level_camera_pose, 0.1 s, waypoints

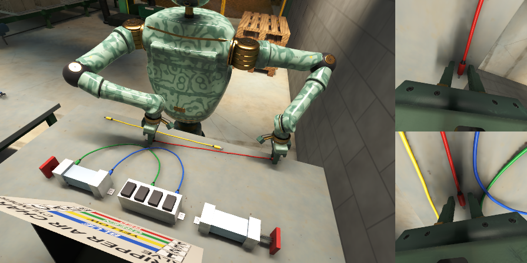R -169 667 650, -13 99 2, -14 0 -99, 30. L 401 668 569, 13 99 -2, 14 0 99, 30. Base. Camera 1532, 5 68 73, 100 -7 0
R458667412487599502486500401030 L600667392513599498514500599030 B500500500

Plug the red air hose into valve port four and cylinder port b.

R458667412486599502487500401000 L600667392514599498515500599000
